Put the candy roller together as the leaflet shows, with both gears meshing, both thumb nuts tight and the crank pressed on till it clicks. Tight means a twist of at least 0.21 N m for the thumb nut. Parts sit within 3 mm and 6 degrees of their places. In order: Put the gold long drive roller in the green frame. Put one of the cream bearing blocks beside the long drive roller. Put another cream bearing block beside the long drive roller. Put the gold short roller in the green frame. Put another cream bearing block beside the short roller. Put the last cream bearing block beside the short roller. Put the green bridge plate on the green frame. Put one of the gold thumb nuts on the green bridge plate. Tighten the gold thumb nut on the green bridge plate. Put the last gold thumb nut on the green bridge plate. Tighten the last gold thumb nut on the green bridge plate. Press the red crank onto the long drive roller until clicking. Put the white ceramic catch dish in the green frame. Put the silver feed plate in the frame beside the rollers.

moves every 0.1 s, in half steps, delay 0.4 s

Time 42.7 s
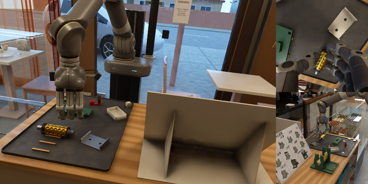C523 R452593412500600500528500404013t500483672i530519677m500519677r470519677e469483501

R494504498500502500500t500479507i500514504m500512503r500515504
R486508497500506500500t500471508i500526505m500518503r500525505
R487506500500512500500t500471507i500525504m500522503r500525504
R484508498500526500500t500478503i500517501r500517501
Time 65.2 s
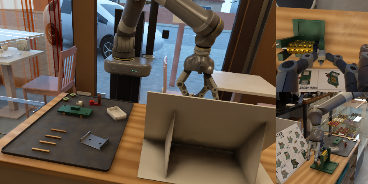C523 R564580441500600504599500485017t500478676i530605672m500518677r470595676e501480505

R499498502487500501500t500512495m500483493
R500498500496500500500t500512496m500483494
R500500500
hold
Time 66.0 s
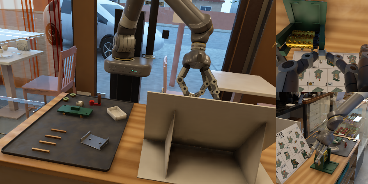C523 R564578443495593464599500486017t500478676i530606672m500519678r470595676e504467527

R500508500
R500510500t500510497m500484494
R500510500
R500510500
R500510500
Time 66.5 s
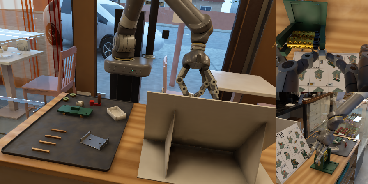C523 R564579443495593464599500485018t500478676i530606672m500519678r470595676e504467527

R500510500
R499510502m500486495
R499508502
hold
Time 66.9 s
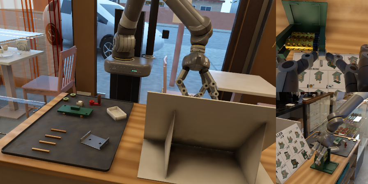C523 R564581443494593464599500485018t500478676i530606672m500519678r470595676e504467526

hold
hold
Rt500505499i500501499m500493498
R499500502t500499500i500501500m500499500
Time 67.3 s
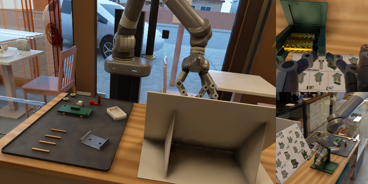C523 R564583443495593464599500485018t500478676i530606672m500519678r470595676e505468525

Rt500498500i500501500m500501500
R498496499t500497500m500502500
R498484499t500496500m500503500
R496464500500502500500t500494500i500505497m500507500r500509496
R482436504502508501500t500496500i500512491r500517491
R461422507504518500500i500509494r500517490
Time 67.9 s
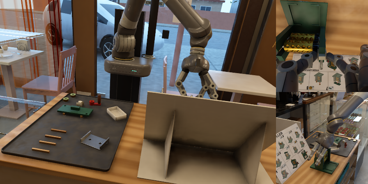C523 R564583443494593464599500485021t500476676i530606672m500521679r470595676e505468525

R427444511505528498500i500512490r500516489
R396484517507536498500i500510492r500514489
R384514519510540497500i500508493r500511492
R384528519510546495500i500505496r500507495
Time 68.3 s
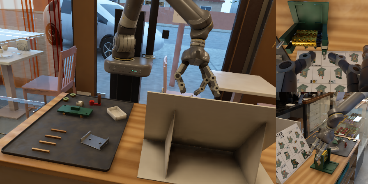C523 R562575444493593465598500482031t500471676i530610669m500526679r470603672e502465529

R384534519510550495500
R384536519510552495500i500503497
R385536521511552493500i500502498r500500499
R385534523510554491500
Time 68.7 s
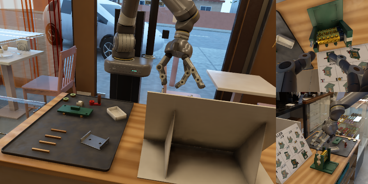C523 R538570448487595473589499454034t500471676i530623659m500528679r470623658e495461537

R385532523508556490500r500501499
R383532521506554489500i500503497
R383534521506552489500
R383534522506552489500
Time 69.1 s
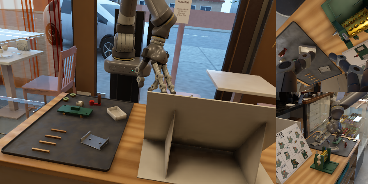C523 R513578453484598486564500423034t500471676i530623659m500528679r470623658e490460539

R383534521503550491500
R383534521501548492500
R383534521499544491500
R385534521499538491500
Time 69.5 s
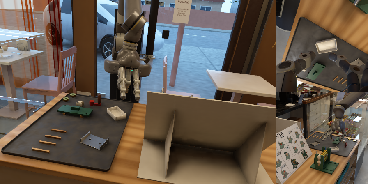C523 R490585457489599496531500405034t500471676i530623659m500528679r470625656e485459540

R390532521498532493500
R399528518500526496500
R427520513499514497500
R454514509
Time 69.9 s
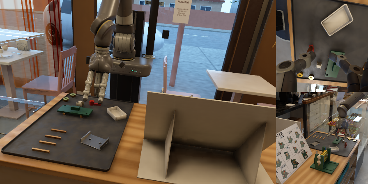C523 R461594462497600500491500400034t500471676i530623659m500528679r470625657e478460537

R479506505499502502500
hold
hold
hold
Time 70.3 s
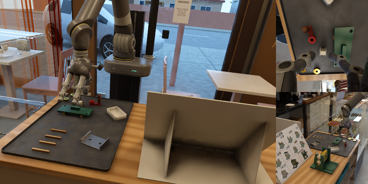C523 R442599466501600500475500403034t500471676i530623659m500528679r470625657e471463532

R501510498500498500500t500502499i500502498m500498499
R501520498t500505499i500501499m500493498r500498502
R499532497499498502500t500502500i500502498m500497500r500499500
R499538497499498502500t500504499i500502498m500494499r500498502
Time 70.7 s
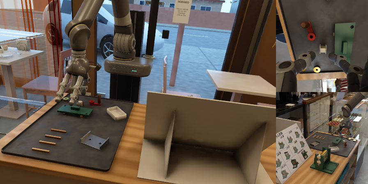C523 R441600466500600500475500403034t500471676i530623659m500528679r470625657e470463532

R501534498500498500500t500499501i500504496m500501501r500501499
R500524500t500499500
R499512502
Ri500503497
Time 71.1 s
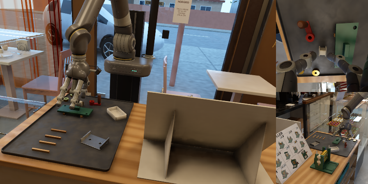C523 R440605466500600500476500403027t500474676i530621660m500524678r470623658e469464529

R500500500m500501500
hold
Rt500504500i500504496m500495500
Rt500505500
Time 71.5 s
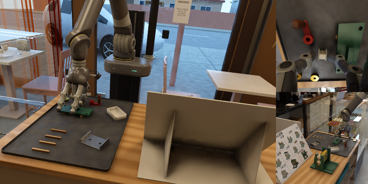C523 R440610466500600500477500403028t500473676i530621660m500524678r470624657e467466525

Rm500495500
Rt500501500m500499499
Rt500508497i500503497m500486495r500497503
Rt500515494i500499500m500474489r500493506
Rt500520492i500496503m500469486r500493506
R500498500t500519492i500494504m500472487r500492506
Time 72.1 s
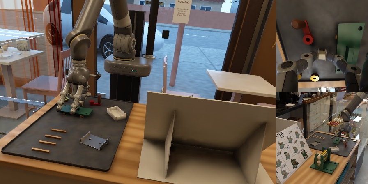C523 R440610466500600500477500403021t500476676i530620661m500521678r470624657e467466525

R500494500i500496503r500492506
R500480500t500518493i500498501m500474488r500492506
R504464500500502500500t500517494r500492505
R527440495500512500500i500501499m500475489r500492505
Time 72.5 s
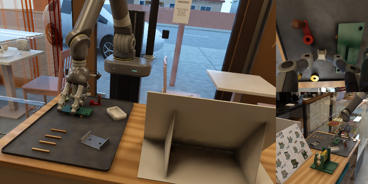C523 R440610466500600500477500403017t500477675i530615665m500518677r470619662e467466525

R555422489502524501500r500492505
R585428483502536501500t500516494r500492505
R606444478500546500500
R617454473500554500500i500504497m500477490
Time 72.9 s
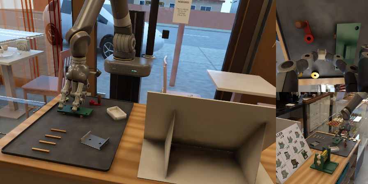C523 R441605466500600500476500403017t500478675i530605672m500518677r470610669e469465528

R617456473501558498500t500515494r500499500
R616456475501562498500
R614456474500564500500r500499500
R619456474501564498500m500478491r500497501
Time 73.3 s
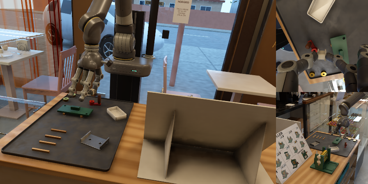C523 R458590462499600500451499413017t500478675i530604673m500518677r470601674e478460538

R620456474501562498500
R619456474500560500500r500497501
R619456474500558500500
R620458476501552498500
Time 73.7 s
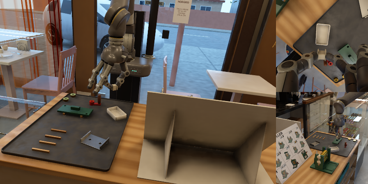C523 R484580456499600500417499445017t500478675i530602674m500518677r470599675e484459541

R615466479499544497500
R594500482498530499500
R571536486500518500500
R540550491501508498500
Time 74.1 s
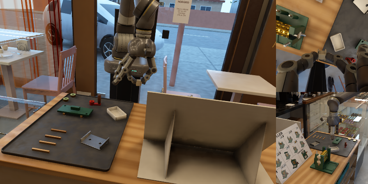C523 R507571451499600500401499483017t500478675i530602674m500518678r470596676e491460538

R510542495
R497522501
R497506501
hold
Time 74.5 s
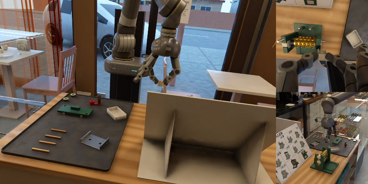C523 R532570447499600501401498514017t500478675i530602674m500518678r470595676e498464531

hold
R497500501498500499500
R499504504498502499500
R500506506498502499500
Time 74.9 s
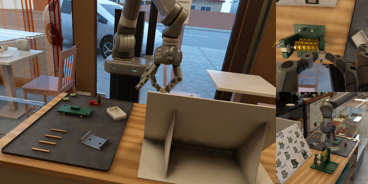C523 R534576446499600501401499514017t500478675i530602674m500518678r470595676e499465528

R501508503
R500510500
R500512500
R500510500
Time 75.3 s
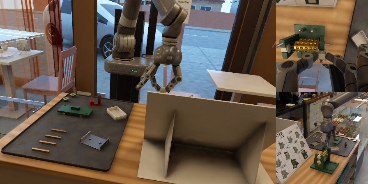C523 R534576446500600500401500515017t500478675i530602674m500518678r470595676e499465529

R500510500
R500510500
R500510500
R499510502
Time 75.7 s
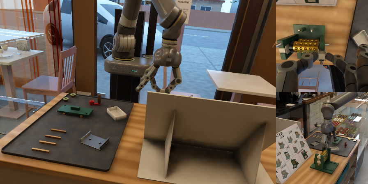C523 R534578447500600500401500515017t500478675i530602674m500518678r470595676e499465529

R499512502
R500510500
R500506500
hold
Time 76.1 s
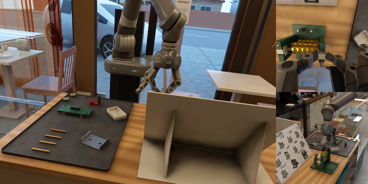C523 R534580447500600499401500515017t500478675i530602674m500518678r470595676e500465528

hold
R500500500500502500500t500511496i500505497m500484494
Rt500504499i500502499m500494498
R500498500t500499500i500501500m500501500
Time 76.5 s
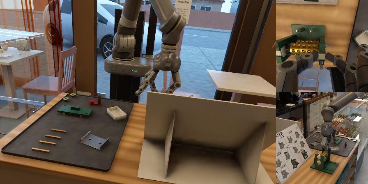C523 R534582447500600499401500515017t500478675i530602674m500518678r470595676e500466527

R500494500t500498500i500499500m500502500
R500480500t500497500m500502500
R495466502500496500500t500496500m500503500
R465458502500486500500t500494500i500512493m500506500r500514492
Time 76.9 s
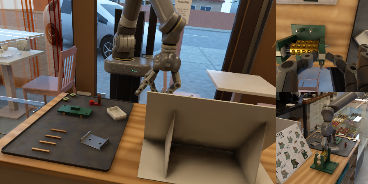C523 R534583447500600499401500516018t500478675i530603674m500519678r470595676e500466527

R429460501500472500500t500496500i500516489r500517491
R399488501500458500500r500517490
R384518502500446500500i500506496r500514490
R380532502502438501500i500513489r500513490
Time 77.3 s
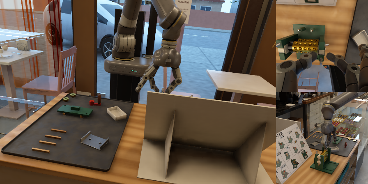C523 R533577447500600499401500513025t500474675i530602674m500523678r470595676e499465529

R380534502502434501500i500511491
R380536500499430502500i500508493r500506495
R382536501499428502500r500503498
R383534504499430502500
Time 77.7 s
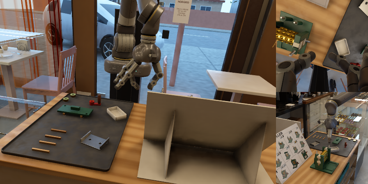C523 R510577447500600499402500478033t500471675i530614666m500527678r470616664e491462534

R383534504500432500500i500502498
R382532503499434502500i500503497
R380532500499438502500
R382532501499448502500
